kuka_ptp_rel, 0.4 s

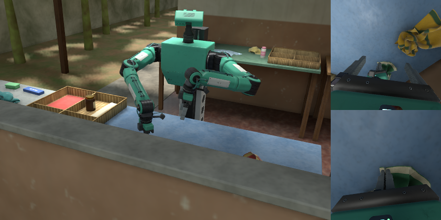R joints 90 -1 -111 48 105 -74 89, 730 29 14, -1 0 -100, 67 74 0, 3. L joints 86 40 -72 87 90 -94 -21, 674 212 203, 8 -20 -98, 92 39 0, 110. Torso joints 551. Base. Camera 2099 734 903, -84 -36 -41, -41 91 2

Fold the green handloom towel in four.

R: PTP_REL {A1 3.93, A2 6.28, A3 0.41, A4 12.17, A5 -1.15, A6 0.20, A7 4.85}
R: GRIP(3.2)
L: PTP_REL {A1 0.01, A2 0.09, A3 0.02, A4 0.21, A5 0.01, A6 0.00, A7 0.12}
